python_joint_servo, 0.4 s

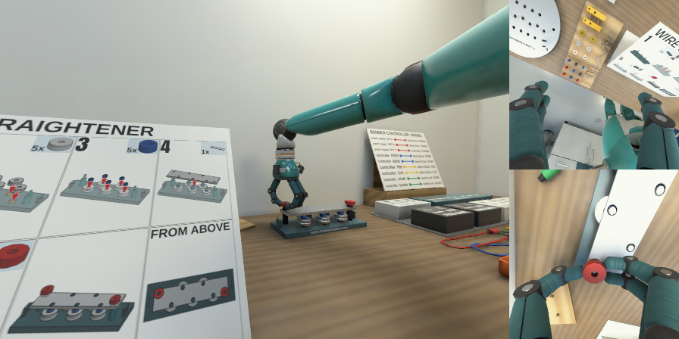R joints 89 85 -82 80 102 -81 -165, 502 -472 66, -1 0 -100, -100 4 1, 25, tips 0 -22 130, 12 21 130, -12 21 130. L joints 131 69 -84 71 -65 114 -55, 487 283 377, 0 0 -100, 0 -100 0, 126, tips 0 75 145, 12 -74 147, -12 -74 147. Torso joints 464. Base. Head -41 2. Camera 175 -60 202, 75 -66 -4, -66 -75 0
right.servo_j([1.554, 1.481, -1.437, 1.388, 1.784, -1.410, -2.873])
right.gripper.move(0.025)
right.move_thumb(0.000, -0.022, 0.130)
right.move_index(0.012, 0.021, 0.130)
right.move_middle(-0.012, 0.021, 0.130)
left.servo_j([2.290, 1.199, -1.462, 1.235, -1.131, 1.995, -0.966])
left.gripper.move(0.126)
left.move_thumb(0.000, 0.075, 0.145)
left.move_index(0.012, -0.074, 0.147)
left.move_middle(-0.012, -0.074, 0.147)
torso.move(0.464)
base.move(0.000, 0.000, 0.000)
head.move(-0.721, 0.037)

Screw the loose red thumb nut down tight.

right.servo_j([1.570, 1.478, -1.465, 1.381, 1.797, -1.400, -2.479])
right.gripper.move(0.007)
right.move_thumb(0.000, -0.017, 0.127)
right.move_index(0.012, 0.016, 0.129)
right.move_middle(-0.012, 0.016, 0.129)
left.servo_j([2.286, 1.198, -1.463, 1.235, -1.131, 1.993, -0.967])
head.move(-0.720, 0.037)
